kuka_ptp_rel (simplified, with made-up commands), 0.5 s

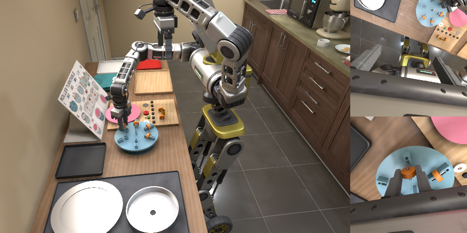R joints 95 13 -107 79 -82 76 -78, 485 -29 92, 0 0 -100, -62 -78 0, 29. L joints 167 24 -122 75 -27 115 -134, 307 151 548, 0 0 -100, 0 -100 0, 110. Torso joints 444. Base. Camera 506 1025 921, -21 -77 -60, -96 26 0

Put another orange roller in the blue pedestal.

R: PTP_REL {A1 -0.29, A2 0.32, A3 -0.21, A4 0.38, A5 -0.32, A6 -0.37, A7 0.11}
R: GRIP(23.9)
